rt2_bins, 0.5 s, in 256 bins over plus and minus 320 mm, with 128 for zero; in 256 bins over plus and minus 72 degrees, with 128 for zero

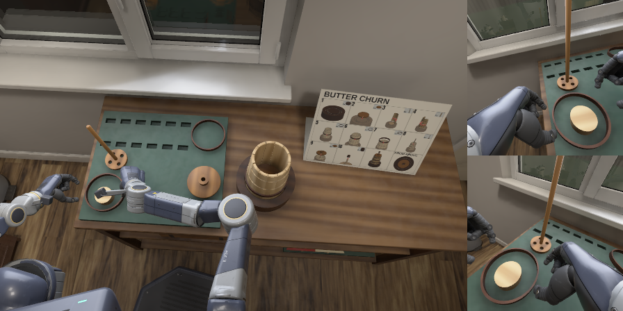R 429 263 84, -16 38 -91, 93 37 -1, 29, tips 15 16 124, 15 78 126, 6 44 74, -10 40 66, -21 39 60. L 368 416 83, 16 -40 -90, -93 -38 0, 29, tips 15 -16 125, 15 -77 125, 7 -44 75, -10 -40 66, -22 -39 60. Base. Camera 187 -196 1195, 37 10 -92, 26 -97 0

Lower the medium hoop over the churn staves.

0 128 128 128 129 128 128 177 128 128 128 128 128 128 128 128 128 128 128 128 128 128 128 128 128 128 128 128 128 179 128 128 128 128 128 128 128 128 128 128 128 128 128 128 128 128 128 128
